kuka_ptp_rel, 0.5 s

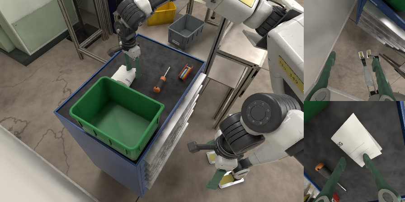R joints 144 30 -127 67 -74 33 -83, 677 -369 40, -4 8 -100, 47 -88 -9, 60. L joints 150 27 -100 112 -84 26 152, 503 176 126, 0 0 -100, -38 -93 0, 124. Torso joints 410. Camera 748 314 780, -14 -54 -83, -98 22 1

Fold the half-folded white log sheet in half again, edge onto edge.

R: PTP_REL {A1 -3.40, A2 2.46, A3 5.04, A4 -6.84, A5 -0.89, A6 4.80, A7 11.52}
